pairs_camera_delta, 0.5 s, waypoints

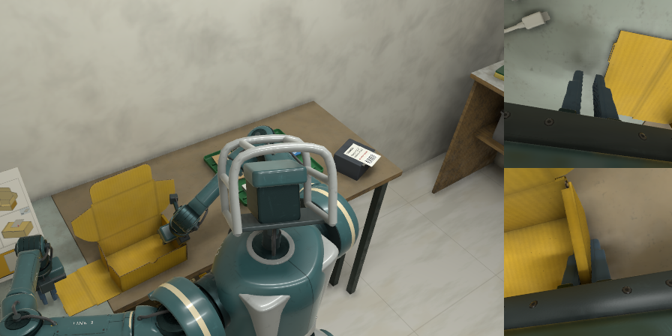R -252 215 1629, -33 36 87, 81 -36 46, 9. L -558 355 1432, -5 75 66, 81 -35 46, 15. Base. Camera 1274, 5 -75 -66

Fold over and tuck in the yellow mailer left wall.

R: position x=-1 y=+5 z=+8 rotation rx=+2.3 ry=-0.5 rz=+1.2 grip=-9 | L: position x=+1 y=+9 z=+10 rotation rx=+0.0 ry=-0.2 rz=-0.2 | base forward=+0 left=+0 turn_left=+0.0
